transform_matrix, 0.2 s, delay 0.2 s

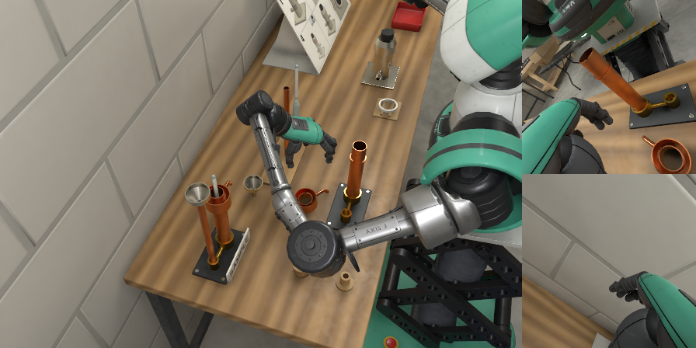R 565 -238 371, 0 0 -100, 100 0 0, 96, tips 15 -12 123, 21 106 124, 4 106 125, -13 107 122, -28 104 102. L 391 56 116, -5 -10 -99, 88 47 -9, 75, tips 15 -1 125, 23 -91 126, 7 -92 125, -10 -41 66, -21 -40 59. Camera 185 830 1009, 26 -59 -76, -94 -35 -5
right matrix: 0.000 1.000 -0.001 0.565 1.000 0.000 0.000 -0.238 0.000 -0.001 -1.000 0.371; gripper: 0.096; thumb: 0.015 -0.012 0.123; index: 0.021 0.106 0.124; middle: 0.004 0.106 0.125; ring: -0.013 0.107 0.122; little: -0.028 0.104 0.102
left matrix: -0.480 0.876 -0.050 0.391 0.875 0.474 -0.097 0.056 -0.062 -0.091 -0.994 0.116; gripper: 0.075; thumb: 0.015 -0.001 0.125; index: 0.023 -0.091 0.126; middle: 0.007 -0.092 0.125; ring: -0.010 -0.041 0.066; little: -0.021 -0.040 0.059

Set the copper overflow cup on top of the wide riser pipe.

right matrix: -0.001 1.000 -0.001 0.564 1.000 0.001 0.000 -0.237 0.000 -0.001 -1.000 0.372
left matrix: -0.296 0.951 -0.092 0.390 0.951 0.285 -0.120 0.104 -0.088 -0.123 -0.988 0.072; thumb: 0.015 -0.001 0.124; middle: 0.007 -0.092 0.126; ring: -0.010 -0.041 0.065; little: -0.021 -0.039 0.060
